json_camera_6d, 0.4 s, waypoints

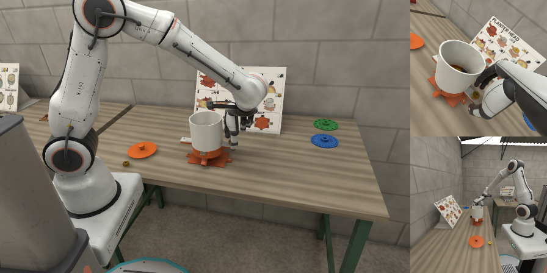R 102 10 980, 0 83 56, -2 -56 83, 57, tips 22 26 177, 34 102 178, 9 106 178, -14 57 94, -30 56 85. Base. Camera 627, -7 -85 -52
{"arm": {"position": [0.102, 0.010, 0.980], "rotation": [-1.000, 0.009, -0.021, -0.023, -0.557, 0.830], "gripper": 0.057, "thumb": [0.022, 0.026, 0.177], "index": [0.034, 0.102, 0.178], "middle": [0.009, 0.106, 0.178], "ring": [-0.014, 0.057, 0.094], "little": [-0.030, 0.056, 0.085]}, "base": [0.000, 0.000, 0.000]}

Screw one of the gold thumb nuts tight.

{"arm": {"position": [0.102, 0.011, 0.981], "rotation": [-0.984, 0.083, -0.158, -0.178, -0.536, 0.825], "gripper": 0.038, "thumb": [0.022, 0.036, 0.177], "index": [0.034, 0.094, 0.178], "middle": [0.009, 0.094, 0.178], "ring": [-0.014, 0.057, 0.094], "little": [-0.029, 0.056, 0.084]}, "base": [0.000, 0.000, 0.000]}
